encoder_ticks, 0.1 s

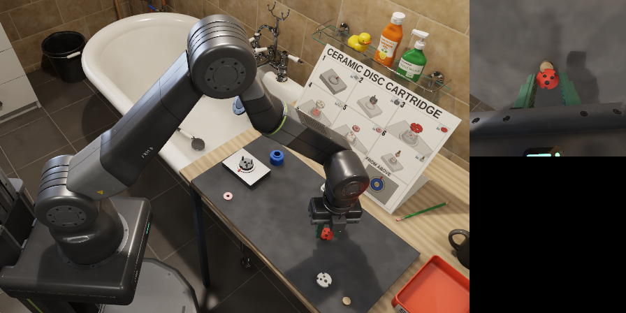R joints -13 54 76 0 50 -83, 626 64 52, 0 0 -100, 99 11 0, 33. Torso joints 491. Base. Camera 428 -449 903, -4 66 -75, 100 7 0
1899,2663,2909,2044,2620,1105,33,491,0,0,2048

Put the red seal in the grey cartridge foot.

1890,2630,2917,2044,2645,1161,30,491,0,0,2048
